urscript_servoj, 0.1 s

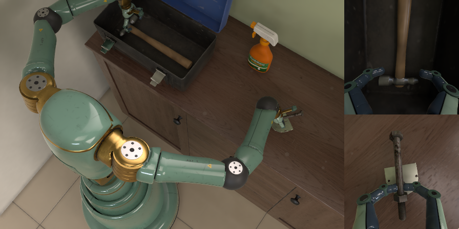R joints 77 65 -84 78 61 -63 153, 482 -419 40, 33 -29 -90, -66 -75 0, 3, tips 0 -9 84, 0 5 84. L joints 83 47 -80 78 -86 81 -150, 478 197 76, 0 -25 -97, -100 -1 0, 47, tips 0 29 84, 0 -28 86. Torso joints 333. Camera -65 -473 1337, 25 26 -93, 60 -80 -6
servoj([1.3369, 1.1295, -1.4683, 1.3645, 1.0610, -1.1034, 2.6709]) # right
rq_move(246) # right
set_thumb([0.000, -0.009, 0.084]) # right
set_index([0.000, 0.005, 0.084]) # right
servoj([1.4443, 0.8140, -1.4045, 1.3616, -1.5002, 1.4078, -2.6202]) # left
rq_move(112) # left
set_thumb([0.000, 0.029, 0.084]) # left
set_index([0.000, -0.028, 0.086]) # left
set_torso([0.333])

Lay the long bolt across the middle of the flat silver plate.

servoj([1.3331, 1.1300, -1.4689, 1.3653, 1.0589, -1.0997, 2.6735]) # right
rq_move(255) # right
set_thumb([0.000, 0.005, 0.075]) # right
set_index([0.000, -0.016, 0.061]) # right
servoj([1.4396, 0.8132, -1.4052, 1.3590, -1.5017, 1.4033, -2.6224]) # left
rq_move(113) # left
set_index([0.000, -0.029, 0.086]) # left
